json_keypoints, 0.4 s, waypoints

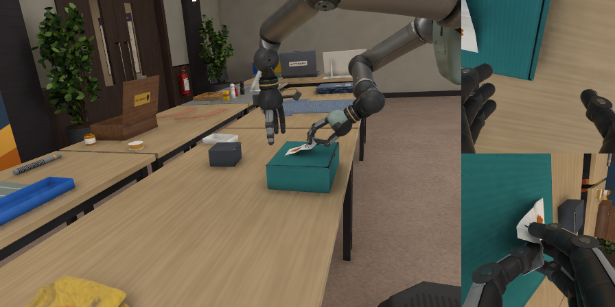R 502 -19 136, 83 -1 -56, 56 -1 83, 0, tips 0 -6 145, 23 -1 144, 0 7 147, -23 -2 144. L 597 137 198, -3 -3 -100, -12 99 -3, 98, tips 0 59 145, 23 -58 147, 0 -57 147, -23 -57 147. Base. Camera 297 1179 480, 38 -88 -30, -92 -37 -9
{"right": {"points": [402.0, -17.1, 203.0, 495.9, -18.4, 127.6, 507.1, -18.6, 144.2], "thumb": [0.0, -5.8, 144.7], "index": [23.0, -1.1, 144.4], "middle": [0.0, 7.3, 147.2], "ring": [-23.0, -1.9, 144.2]}, "left": {"points": [600.4, 141.0, 318.0, 589.8, 195.8, 196.6, 604.1, 79.1, 199.6], "thumb": [0.0, 58.6, 145.1], "index": [23.0, -57.5, 147.0], "middle": [0.0, -56.8, 147.0], "ring": [-23.0, -56.9, 146.7]}, "base": [0.0, 0.0, 0.000]}

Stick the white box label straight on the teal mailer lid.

{"right": {"points": [400.9, -17.7, 199.9, 492.5, -18.8, 121.8, 504.2, -19.0, 138.1], "thumb": [0.0, -0.3, 142.1], "index": [23.0, -0.9, 144.4], "middle": [0.0, -5.7, 141.1], "ring": [-23.0, -1.8, 144.1]}, "left": {"points": [603.0, 114.7, 314.4, 613.2, 173.9, 194.8, 596.3, 56.5, 194.1], "thumb": [0.0, 58.4, 145.0], "index": [23.0, -57.0, 146.9], "middle": [0.0, -56.4, 147.0], "ring": [-23.0, -56.5, 146.6]}, "base": [0.0, -0.1, 0.000]}
